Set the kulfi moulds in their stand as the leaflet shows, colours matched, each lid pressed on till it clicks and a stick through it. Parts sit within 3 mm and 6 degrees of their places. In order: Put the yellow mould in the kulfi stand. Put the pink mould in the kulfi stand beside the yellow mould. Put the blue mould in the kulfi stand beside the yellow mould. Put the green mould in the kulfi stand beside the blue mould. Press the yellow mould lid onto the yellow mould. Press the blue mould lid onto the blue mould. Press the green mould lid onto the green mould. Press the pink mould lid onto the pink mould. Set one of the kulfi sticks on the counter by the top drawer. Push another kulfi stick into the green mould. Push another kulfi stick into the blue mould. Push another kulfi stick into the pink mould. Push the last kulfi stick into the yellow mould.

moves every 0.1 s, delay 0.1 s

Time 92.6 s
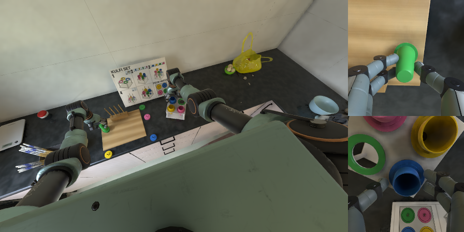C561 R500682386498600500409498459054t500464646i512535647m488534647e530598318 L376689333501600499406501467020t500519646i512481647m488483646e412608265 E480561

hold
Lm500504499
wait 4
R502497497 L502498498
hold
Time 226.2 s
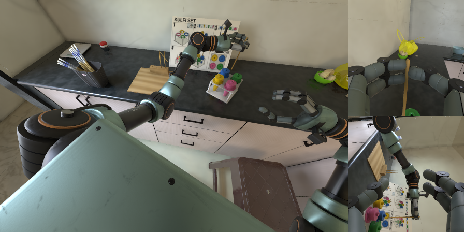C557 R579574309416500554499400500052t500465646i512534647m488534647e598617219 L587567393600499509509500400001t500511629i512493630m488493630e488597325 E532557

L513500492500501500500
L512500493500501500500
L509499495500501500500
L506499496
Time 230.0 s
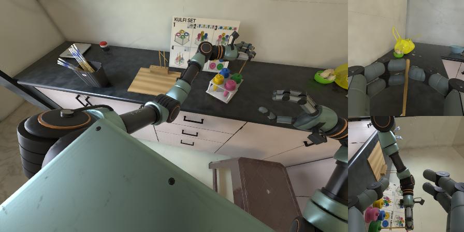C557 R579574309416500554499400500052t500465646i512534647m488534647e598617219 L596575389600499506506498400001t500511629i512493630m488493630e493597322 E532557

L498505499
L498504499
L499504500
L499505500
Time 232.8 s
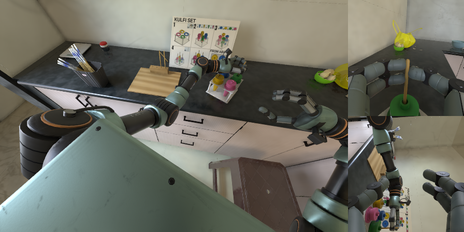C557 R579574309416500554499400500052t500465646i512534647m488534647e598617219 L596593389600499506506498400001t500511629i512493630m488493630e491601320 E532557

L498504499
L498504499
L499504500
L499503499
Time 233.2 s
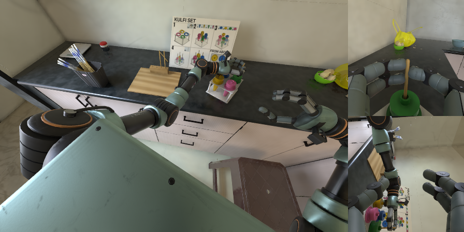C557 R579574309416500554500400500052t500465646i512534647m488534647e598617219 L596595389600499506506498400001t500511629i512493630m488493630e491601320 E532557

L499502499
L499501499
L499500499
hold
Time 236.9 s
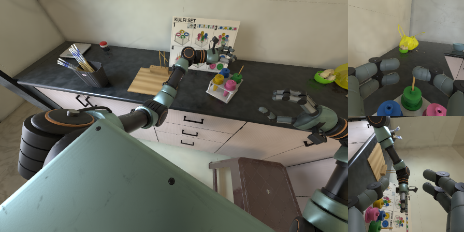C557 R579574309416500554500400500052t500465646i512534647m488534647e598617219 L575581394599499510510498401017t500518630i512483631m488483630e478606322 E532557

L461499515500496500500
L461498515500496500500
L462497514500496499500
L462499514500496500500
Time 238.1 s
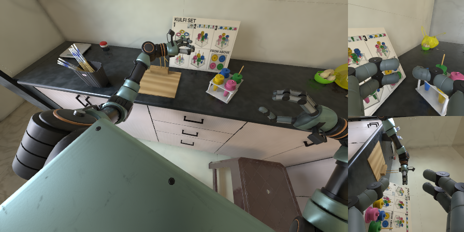C557 R579574309416500554499400500052t500465646i512534647m488534647e599617219 L524580416595499530530499405017t500518630i512483631m488483630e437603328 E532557

L462500512500496499500
L462500511501495499500
L461501512501495500500
L461501511500495500500
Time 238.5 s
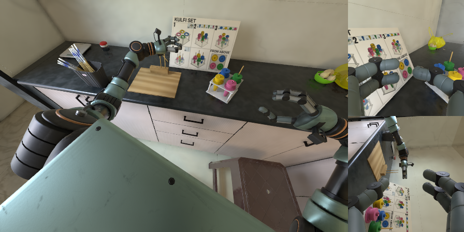C557 R579574309416500554499400500052t500465646i512534647m488534647e599617219 L507581422593498536536500407017t500518630i512483631m488483630e425599327 E532557

L461500511500495500500
L462500510500495500500
L462500510500495500500
L464503510500495500500
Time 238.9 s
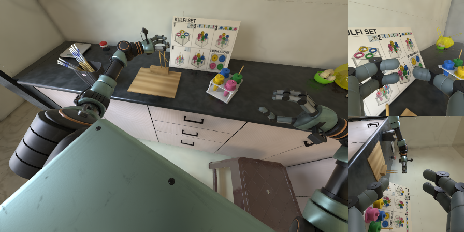C557 R579574309416500554499400500052t500465646i512534647m488534647e599617219 L490582427590498543543499410017t500518630i512483631m488483630e416594326 E532557

L469506508501496500500
L481514505501497500500
L491523503500498500500
L498526501
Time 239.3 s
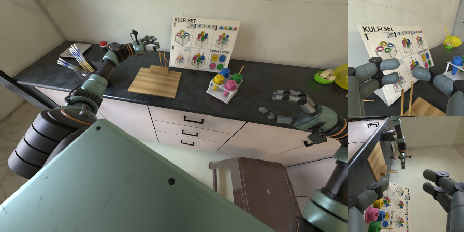C557 R579574309416500554499400500052t500465646i512534647m488534647e599617219 L479585431588498547547500412017t500518630i512483631m488483630e413592325 E532557

L501524500
L501520499
L501516499500499500500
L500512499
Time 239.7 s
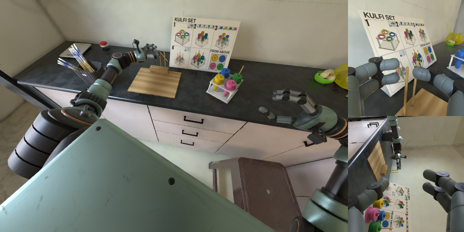C557 R579574309416500554499400500052t500465646i512534647m488534647e599617219 L479596432588498548548500412017t500518630i512483631m488483630e416596324 E532557

L500509499
hold
hold
L500498498
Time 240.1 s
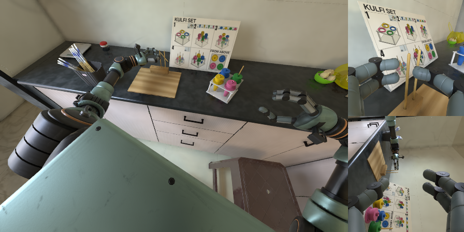C557 R579574309416500554499400500052t500465646i512534647m488534647e599617219 L479601432587498549549499413017t500518630i512483631m488483630e418598324 E532557

hold
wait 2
L501498498
L502498498
hold
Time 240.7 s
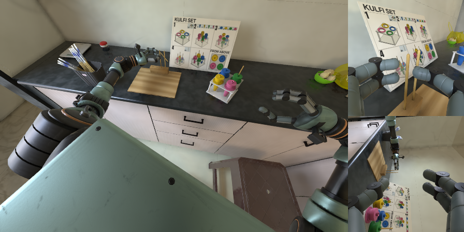C557 R579574309416500554499400500052t500465646i512534647m488534647e599617219 L479601432587498549549499413017t500518630i512483631m488483630e418598324 E532557

hold
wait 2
L502499499
L504499500
L505498501
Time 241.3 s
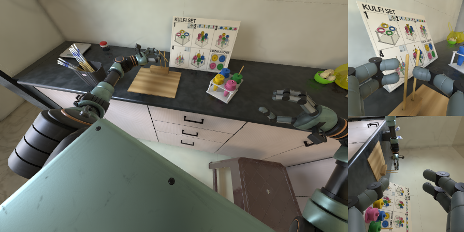C557 R579574309416500554499400500052t500465646i512534647m488534647e599617219 L480601432587498549549499413017t500518630i512483631m488483630e418598324 E532557

L505498501
L505499501
L504499501
L504498501
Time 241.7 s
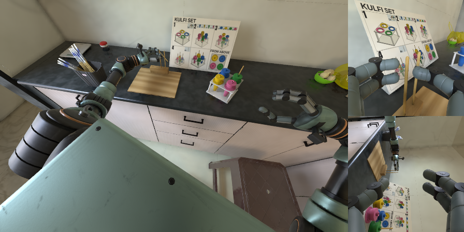C557 R579574309416500554499400500052t500465646i512534647m488534647e599617219 L482601433587498549549499413017t500518630i512483631m488483630e420598325 E532557

hold
hold
hold
Lt500495500i500505500m500505500
hold
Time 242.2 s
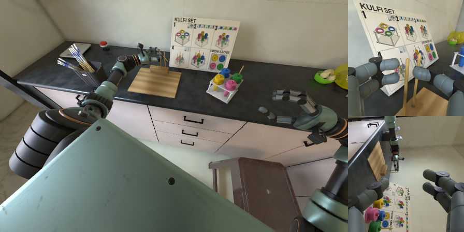C557 R579574309416500554499400500052t500465646i512534647m488534647e599617219 L483601434587498549549499413017t500518630i512483631m488483630e421598326 E532557

Lt500495500i500505500m500505500
Lt500496500i500505500m500505500
Lt500497500i500505500m500505500
Lt500497500i500505500m500505500
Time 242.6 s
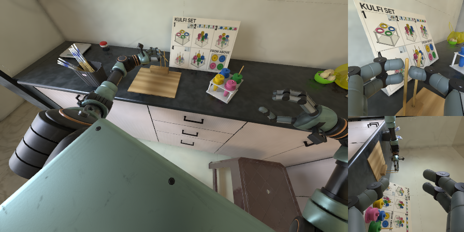C557 R579574309416500554499400500052t500465646i512534647m488534647e599617219 L483601434587498549549499413005t500512630i512490631m488490630e421598326 E532557

Lt500501500i500505500m500505500
Lt500499498i500501499m500500499
Lt500497497i500501498m500501498
Lt500496497
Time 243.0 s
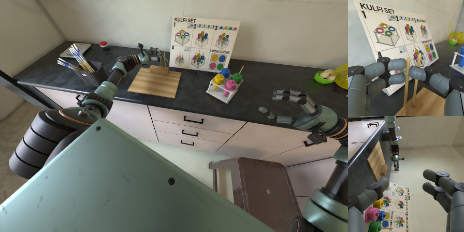C557 R579574309416500554499400500052t500465646i512534647m488534647e599617219 L482601434587498549549499413002t500512630i512493631m488492630e421598326 E532557

Lt500496498i500502499m500502499
hold
Lt500497499
hold
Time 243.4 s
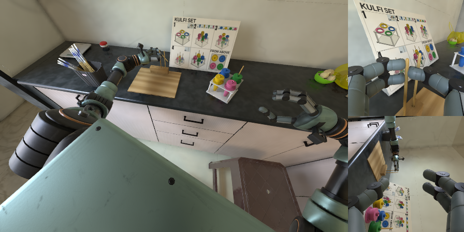C557 R579574309416500554499400500052t500465646i512534647m488534647e599617219 L482601434587498549549499413001t500510629i512492630m488492630e421598326 E532557

hold
L500497499
L500495499
L500494498
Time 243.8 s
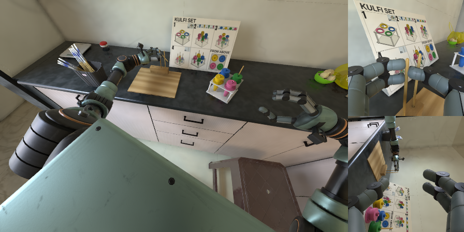C557 R579574309416500554499400500052t500465646i512534647m488534647e599617219 L482600434587498549549499413001t500510629i512492630m488492630e421598326 E532557

L500493498
L500492498
L500491498
L500490498
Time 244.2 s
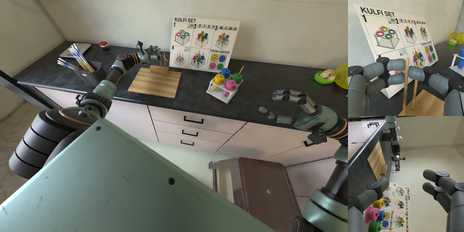C557 R579574309416500554499400500052t500465646i512534647m488534647e599617219 L482597434587498549549499413001t500510629i512492630m488492630e420597326 E532557

L501489498
L501489498
L500489498
L499489499
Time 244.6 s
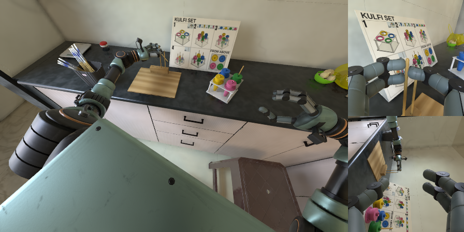C557 R579574309416500554499400500052t500465646i512534647m488534647e599617219 L483593433587498549549499413001t500510629i512492630m488492630e419596326 E532557

L500489499
L501489499
L500490499
L500490498
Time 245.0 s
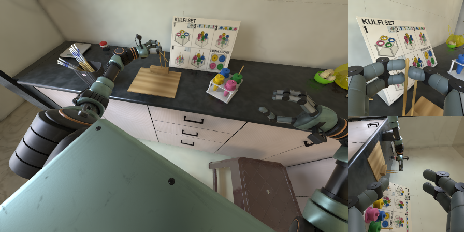C557 R579574309416500554499400500052t500465646i512534647m488534647e599617219 L483590434587498549549499413001t500510629i512492630m488492630e418595326 E532557

L500489498
L500487497
L501484496
L503482494500501500500
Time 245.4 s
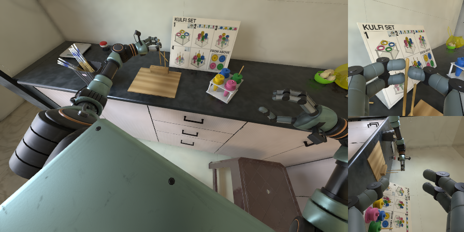C557 R579574309416500554499400500052t500465646i512534647m488534647e599617219 L483585433587498549549499413001t500510629i512492630m488492630e417594326 E532557

L504480491
L506479488500502500500
L509480484500503500500
L514481482501503500500
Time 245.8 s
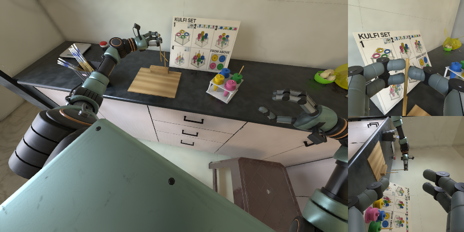C557 R579574309416500554499400500052t500465646i512534647m488534647e599617219 L485577429588499547547499412001t500510629i512492630m488492630e414592326 E532557

L521482482501504500500
L528487484500504500500
L534491486500504500500
L537493488500505500500
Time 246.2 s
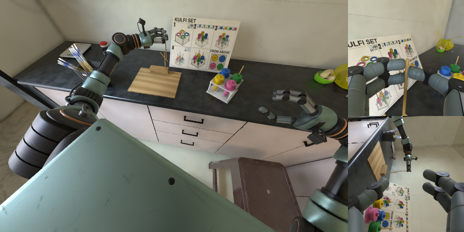C557 R579574309416500554499400500052t500465646i512534647m488534647e599617219 L495571423591499542542500409001t500510629i512492630m488492630e413592326 E532557

L537493489500505500500
L538493488500505500500
L537494488500504500500
L537494489500504500500
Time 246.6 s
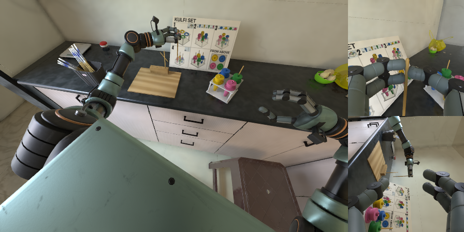C557 R579574309416500554499400500052t500465646i512534647m488534647e599617219 L512569418594498535535499406001t500510629i512492630m488492630e425597329 E532557

L537495490500505500500
L538497490500505501500
L539498491501505501500
L539498492500505500500
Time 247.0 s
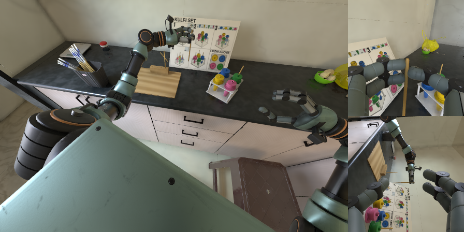C557 R579574309416500554499400500052t500465646i512534647m488534647e599617219 L529567414596499528528500404001t500510629i512492630m488492630e440601331 E532557

L538499492500505500500
L538499492500505500500
L537499493500505500500
L537499493500505500500
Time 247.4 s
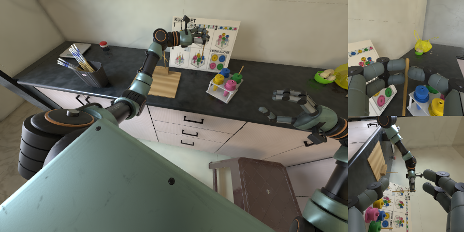C557 R579574309416500554499400500052t500465646i512534647m488534647e598617219 L546567410598499521521499402001t500510629i512492630m488492630e456601332 E532557

L539499492500505500500
L538499492500505500500
L534499491500504500500
L530500490500503500500
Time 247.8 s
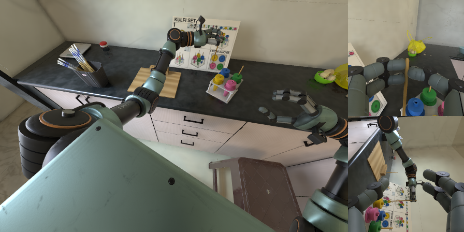C557 R579574309416500554499400500052t500465646i512534647m488534647e598617219 L563567407599498513513499401001t500510629i512492630m488492630e471597333 E532557

L527501490500503501500
L524500490500503500500
L521499491500503500500
L517499492
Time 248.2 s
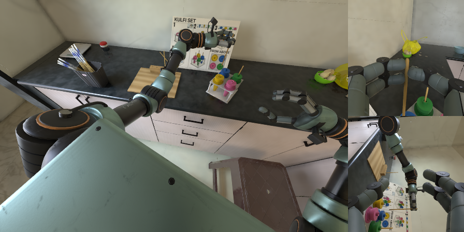C557 R579574309416500554499400500052t500465646i512534647m488534647e598617219 L576568403600499508508499400001t500510629i512492630m488492630e481593332 E532557

L513499493500501500500
L510500495500501500500
L508499496
L504499497
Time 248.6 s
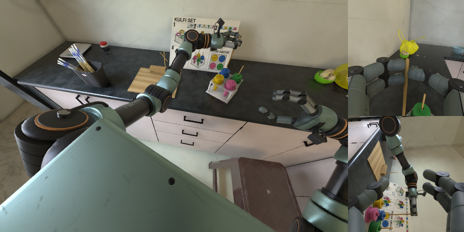C557 R579574309416500554499400500052t500465646i512534647m488534647e598617219 L582568401600499506506499400001t500510629i512492630m488492630e485592331 E532557

hold
hold
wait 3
L498499500
hold
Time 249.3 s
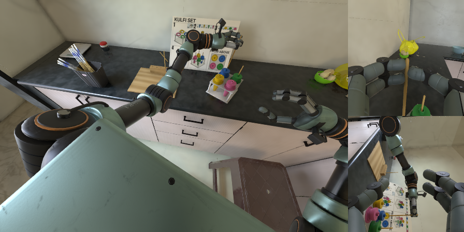C557 R579574309416500554499400500052t500465646i512534647m488534647e598617219 L582568400600499506506499400001t500510629i512492630m488492630e485592331 E532557

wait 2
L498500499
L498502499
L497503499
L497503499t500498500m500503499
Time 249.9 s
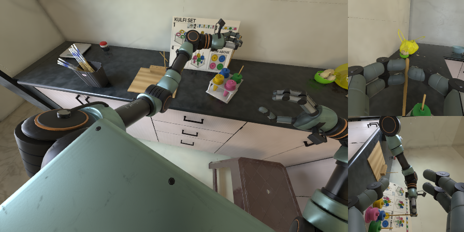C557 R579574309416500554499400500052t500465646i512534647m488534647e598617219 L582569401600499506506499400001t500510629i512492630m488492630e485592331 E532557

L498503499
L499503499i500503498
L499502499
hold
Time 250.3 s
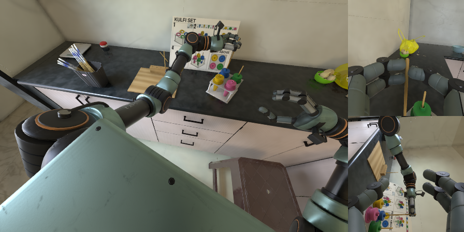C557 R579574309416500554499400500052t500465646i512534647m488534647e598617219 L581571401600499506506499400001t500511630i512492630m488493630e484593330 E532557

L498501499
L498503499
L499504499
L499505499
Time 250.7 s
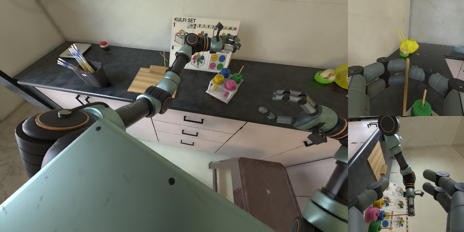C557 R579574309416500554499400500052t500465646i512534647m488534647e598617219 L581572401600499506506500400001t500511630i512493630m488493630e484594330 E532557

L499505499
L499504499t500497498i500502499
L499504499
L499504499
